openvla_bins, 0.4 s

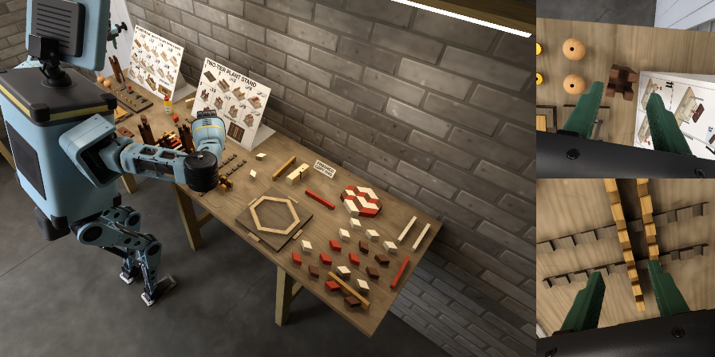R -222 -76 1386, 0 67 74, -66 55 -51, 46. L -858 -710 1825, -17 50 85, 77 -47 43, 46. Base. Camera 1076, 0 -67 -74

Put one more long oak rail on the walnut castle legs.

125 147 149 128 128 128 48 128 128 128 128 128 128 106 128 128 128
